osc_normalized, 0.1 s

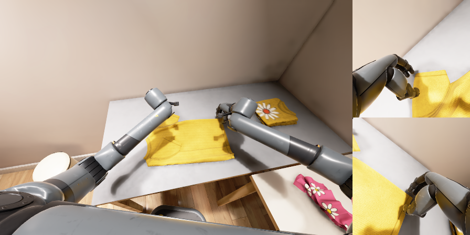R 609 -190 828, 0 0 -100, 99 17 0, 40, tips 17 18 123, 26 74 125, 6 75 124, -15 75 121. L 625 136 835, -1 -1 -100, -99 -16 1, 42, tips 17 -17 123, 26 -76 125, 6 -76 125, -15 -76 121. Base. Camera 126 8 1407, 62 7 -78, 11 -99 0

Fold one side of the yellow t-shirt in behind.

[0.004, -0.006, -0.018, 0.002, -0.006, -0.008, 0.17, 0.000, 0.000, 0.000, 0.000, 0.000, 0.000, 0.000, 0.000, 0.000, 0.000, 0.000, 0.000, 0.009, -0.003, -0.025, 0.002, -0.010, 0.001, 0.12, 0.000, 0.000, 0.000, 0.000, 0.000, 0.000, 0.000, 0.000, 0.000, 0.000, 0.000, 0.000, 0.000, 0.000, 0.000]
